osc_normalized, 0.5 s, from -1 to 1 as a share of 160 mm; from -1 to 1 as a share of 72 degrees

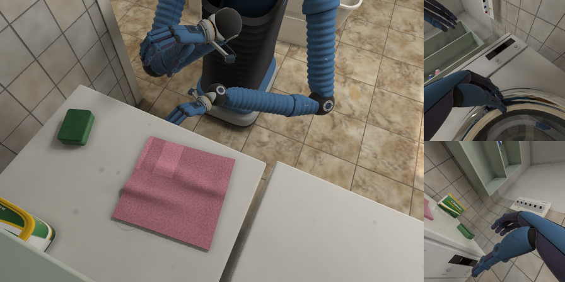R 706 -28 919, 67 -47 -57, 47 -33 82, 90, tips 15 -11 143, 23 94 142, 6 94 142, -10 94 138. L 750 -11 631, 81 -30 -50, -47 17 -87, 12, tips 14 -28 144, 23 -55 142, 6 -55 142, -10 -54 136. Camera 1138 324 1508, -42 -18 -89, -42 91 2

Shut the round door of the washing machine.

[0.000, -0.001, 0.000, 0.000, 0.000, 0.000, -0.56, 0.000, 0.000, 0.000, 0.000, 0.000, 0.000, 0.000, 0.000, 0.000, 0.000, 0.000, 0.000, -0.067, 0.031, 0.071, -0.068, -0.021, 0.041, 0.44, 0.000, 0.073, 0.000, 0.000, -0.070, -0.002, 0.000, -0.077, -0.002, 0.001, -0.054, 0.000]
